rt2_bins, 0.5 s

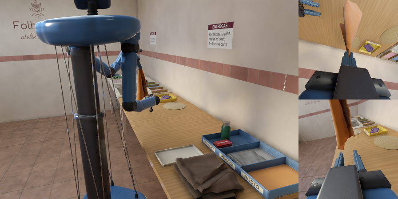R 522 -150 207, 79 58 -21, 59 -81 0, 32. L 676 -24 461, 31 -34 -89, 73 68 0, 3. Base. Camera -1156 -808 720, 90 35 -28, 35 -94 -4

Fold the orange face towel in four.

0 128 128 128 128 128 128 169 128 128 128 128 128 128 255 128 128 128
